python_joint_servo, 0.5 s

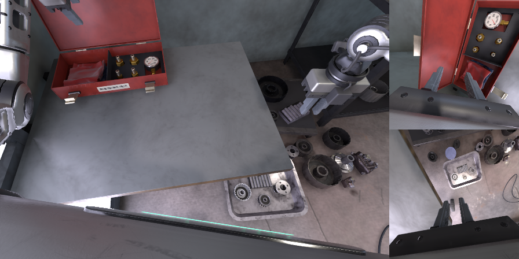R joints 90 52 -110 99 -93 70 -139, 448 -259 81, 0 0 -100, 12 -99 0, 24. L joints 49 30 -8 80 23 -100 -73, 592 402 215, 45 14 -88, -83 -29 -47, 52. Torso joints 459. Base. Head 8 60. Camera 106 9 495, 50 7 -87, 14 -99 0
right.servo_j([1.572, 0.904, -1.914, 1.720, -1.624, 1.230, -2.434])
right.gripper.move(0.024)
left.servo_j([0.857, 0.531, -0.132, 1.405, 0.408, -1.746, -1.272])
left.gripper.move(0.052)
torso.move(0.459)
base.move(0.000, 0.000, 0.000)
head.move(0.138, 1.047)

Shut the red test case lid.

left.servo_j([1.095, 0.451, -0.222, 1.133, 0.351, -1.660, -1.299])
